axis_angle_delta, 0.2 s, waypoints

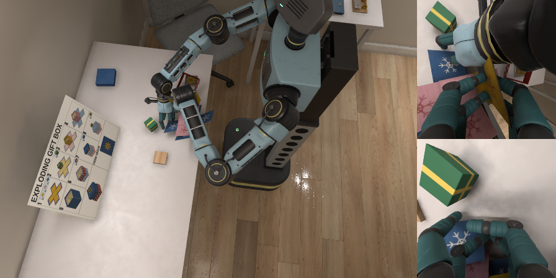R 495 116 815, -9 25 -97, 0 -97 -25, 15, tips 19 -49 131, 19 -18 102, -19 10 131, -19 -1 126. L 434 90 929, 14 -33 -94, -3 -95 32, 0, tips 18 5 128, 19 -6 129, -19 -3 130, -19 8 130. Base. Camera 270 706 2118, 2 -37 -93, -99 -12 2

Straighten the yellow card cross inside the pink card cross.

right position: 0.0 0.2 -0.5; rotation: -0.51 -0.78 -0.36 1.0; gripper: 1.5; index: 0.0 0.0 0.0; middle: 0.0 -0.3 0.0; ring: 0.0 -0.6 0.5
left position: 0.2 -0.2 0.0; rotation: -0.63 -0.42 -0.65 1.2; thumb: -0.1 -1.6 -1.0; index: 0.0 3.1 -2.3; middle: 0.0 2.7 -1.7; ring: 0.1 -4.0 -3.7
base: 0.0 0.0 0.0
